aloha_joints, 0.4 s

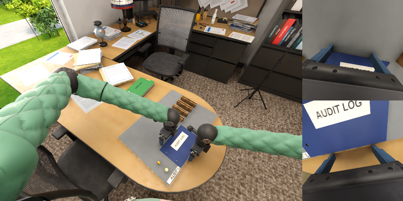R joints 44 61 -87 131 -132 77 25, 444 -243 21, 0 0 -100, 76 -65 0, 110. L joints 73 19 -112 111 63 -71 -30, 527 -87 23, 0 0 -100, 76 -65 0, 110. Torso joints 762. Base. Head 2 48. Camera 141 -1 784, 66 2 -75, 3 -100 0
[1.273, 0.325, -1.956, 1.937, 1.101, -1.248, -0.526, 1.00, 0.774, 1.062, -1.521, 2.283, -2.307, 1.352, 0.432, 1.00, 0.762, 0.000, 0.000, 0.000, 0.032, 0.836]

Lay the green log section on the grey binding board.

[1.344, 0.365, -1.926, 1.978, 1.177, -1.264, -0.561, 1.00, 0.847, 1.053, -1.489, 2.319, -2.217, 1.417, 0.440, 1.00, 0.762, 0.000, 0.000, 0.001, 0.032, 0.834]
